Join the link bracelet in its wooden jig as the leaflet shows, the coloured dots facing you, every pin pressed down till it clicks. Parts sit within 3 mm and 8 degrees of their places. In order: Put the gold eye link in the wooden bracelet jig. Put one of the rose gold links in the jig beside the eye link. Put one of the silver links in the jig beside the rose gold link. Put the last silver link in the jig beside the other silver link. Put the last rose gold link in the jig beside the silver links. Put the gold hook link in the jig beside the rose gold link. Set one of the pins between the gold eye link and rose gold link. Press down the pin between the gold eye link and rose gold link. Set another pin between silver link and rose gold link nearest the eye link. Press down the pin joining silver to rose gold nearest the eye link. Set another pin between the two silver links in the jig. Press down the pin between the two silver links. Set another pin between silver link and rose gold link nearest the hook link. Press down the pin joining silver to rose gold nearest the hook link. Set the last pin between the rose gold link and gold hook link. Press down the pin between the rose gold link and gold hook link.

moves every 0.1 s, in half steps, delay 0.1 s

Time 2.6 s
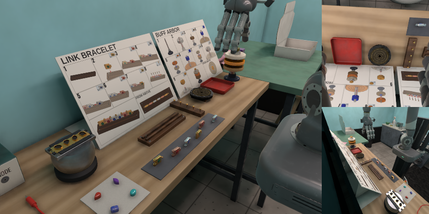C528 R569555475500600500438500422152t500408676i530590678m500590678r470590678e591463381

hold
Ri500503499r500503499
Ri500513494r500513494
Ri500520490r500520490
Ri500527483r500527483
Ri500521485r500521485
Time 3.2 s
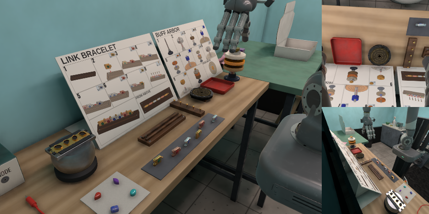C528 R569555475500600500438500422152t500408676i530606671m500590678r470606671e591463381

Ri500514489r500514489
Ri500507494r500507494
hold
hold
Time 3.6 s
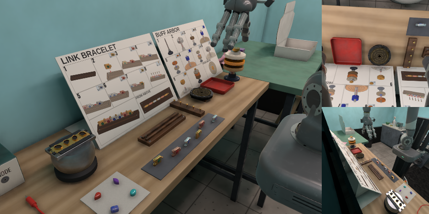C528 R569555475500600500438500422152t500407676i530624657m500590678r470624657e591463381

hold
hold
hold
Re508500503
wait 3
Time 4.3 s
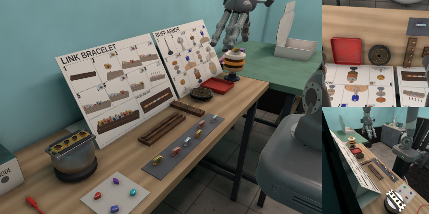C528 R569555475500600500438500422152t500407676i530625657m500590678r470625657e592463381

Re510500503
hold
hold
Re510502503
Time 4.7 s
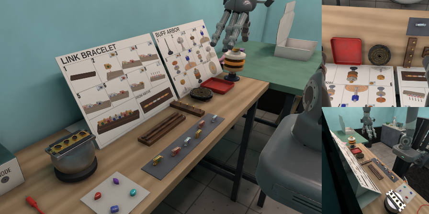C528 R569555475500600500438500422152t500407676i530625657m500590678r470625657e594463382

hold
hold
Re512500503
hold
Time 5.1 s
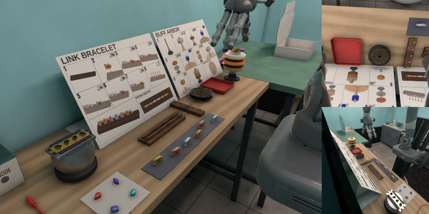C528 R569555475500600500438500422152t500407676i530625657m500590678r470625657e595463382

Re514500504
hold
Re514502504
hold
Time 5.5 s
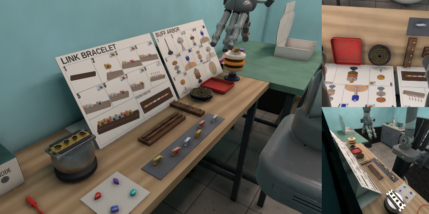C528 R569555475500600500438500422152t500407676i530625657m500590678r470625657e597463383

Re517502506
Re521502506
Re523502507
Re523504509
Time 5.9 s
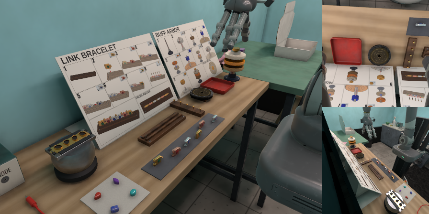C528 R569555475500600500438500422152t500407676i530625657m500590678r470625657e601464384

Re525506509
Re529506511
Re533506514
Re536508516
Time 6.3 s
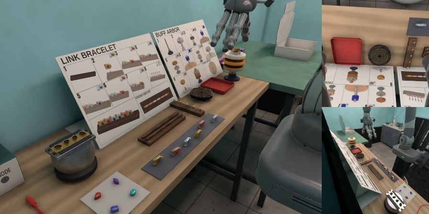C528 R569555475500600500438500422152t500407676i530625657m500590678r470625657e607465386

Re540512517
Re542514519
Re542516521
Re542518523
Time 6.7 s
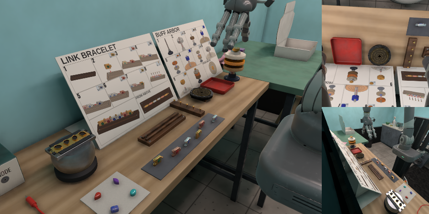C528 R569555475500600500438500422152t500407676i530625657m500590678r470625657e615467389

Re542520523
Re543522525
Re543524527
Re541524527
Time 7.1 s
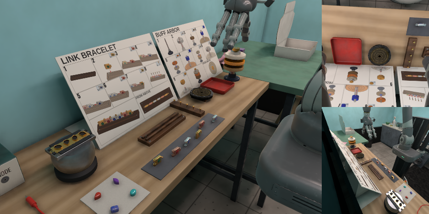C528 R569555475500600500438500422152t500407676i530625657m500590678r470625657e625471394

Re539526529
Re537528528
Re535530528
Re533532530
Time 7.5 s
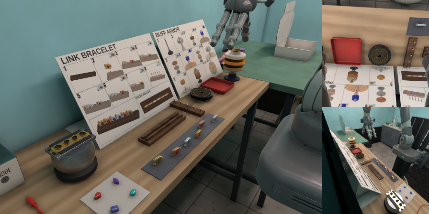C528 R569555475500600500438500422152t500407676i530625657m500590678r470625657e633477400

Re531534530
Re529534529
Re529534531
Re527536531
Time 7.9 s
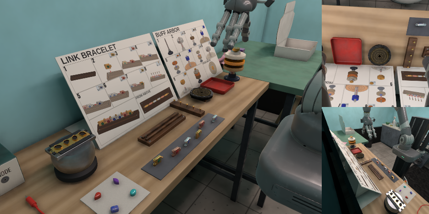C528 R569555475500600500438500422152t500407676i530625657m500590678r470625657e641485407

Re523536531
Re521536531
Re519538530
Rt500503500m500497500e517538530
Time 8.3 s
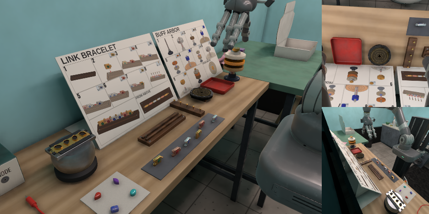C528 R569555475500600500438500422152t500407676i530625657m500590678r470625657e646493414

R495504491500494500500t500512500m500489500
R486510478498484500500m500489500
R476520465498472500500t500510499m500490499e506520515
R469530454498462502500t500508499m500490499e511532523
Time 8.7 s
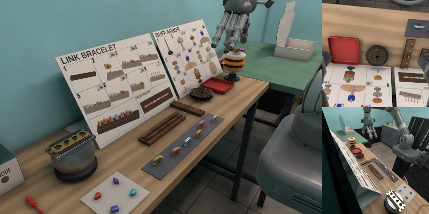C528 R567556473500600500443500418140t500417677i530625657m500580679r470625657e649498417

R466540446498456502500t500507500m500489500e509530523
R461544437496452502500t500507500m500488500e501526524
R455548432496450502500t500507500m500488500e495526528
R455550434496448502500t500507500m500488500e490526531
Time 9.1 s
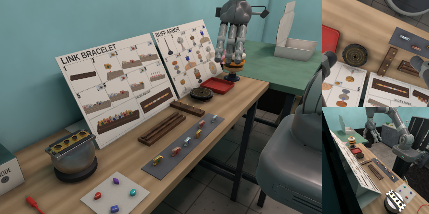C528 R560564461500600498472498404118t500426676i530625657m500567678r470625657e650504423

R459552435496448500500t500507500m500488500e484524534
R459554435496450500500t500508499m500488500e480524538
R457554435496450502500t500509500m500488500e473526541
R457554435496448502500t500510500m500488500e465520540
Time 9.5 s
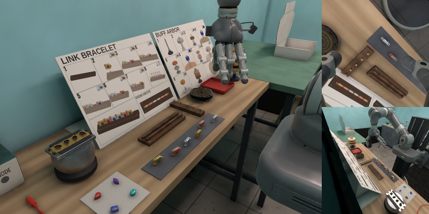C528 R551574448501600496507496400098t500432676i530625657m500554678r470625657e646509430

R457554435496450500500t500510500m500488500e456506533
R457556435496450500500t500510500m500488500
R457558435496450500500t500509500m500488500
R459558437496450500500t500511500m500488500
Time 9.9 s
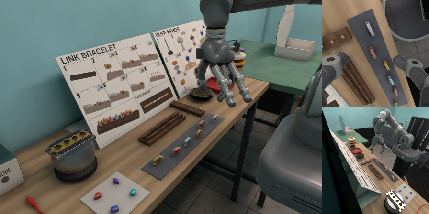C528 R541588431504600494549493413070t500445676i530625657m500538678r470625657e636511439

R460554441496454500500t500512500m500488500e433522543
R464548446496458500500t500512500m500494500e435522537
R473536459498468500500t500512500m500495500e447512524
R483524472500478500500t500512500m500496500e464510516
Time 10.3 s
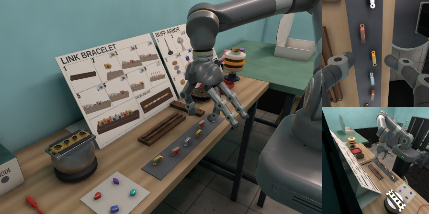C528 R532600418508599494577490436044t500457676i530625657m500524678r470625657e621515448

R492512485t500513500e485508510
R496504496498498502500t500513500e498504502
Rt500503499i500499501m500495499r500499501e504502500
R502498502500500500500t500507497i500495505m500487495r500495505
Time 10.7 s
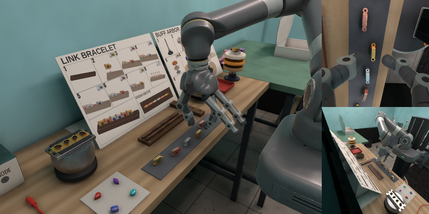C528 R530604414509599495583489445028t500469676i530625657m500521678r470625657e615516450

Rt500502500i500501500m500499500r500501500
R500502500t500507499i500498502m500496499r500498502
R498520498t500500501i500502498m500508502r500502498
R498538500500498500500t500501501
